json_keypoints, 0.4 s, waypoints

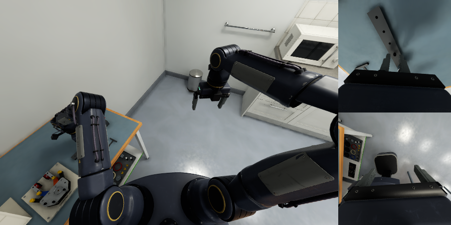R 394 -207 370, 0 0 -100, 0 -100 0, 110. L 444 516 48, 0 0 -100, 86 51 0, 24. Base. Camera 49 -5 774, 62 -5 -78, -8 -100 0
{"right": {"points": [394.4, -206.7, 490.3, 394.3, -141.7, 370.3, 394.1, -271.7, 370.3]}, "left": {"points": [444.4, 516.8, 168.0, 462.8, 527.6, 47.9, 425.2, 505.4, 48.1]}, "base": [0.0, 0.0, 0.000]}

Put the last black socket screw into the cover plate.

{"right": {"points": [394.6, -206.8, 490.2, 394.4, -141.9, 370.2, 394.3, -271.9, 370.2]}, "left": {"points": [444.1, 517.9, 151.3, 462.6, 528.8, 31.3, 425.0, 506.6, 31.4]}}
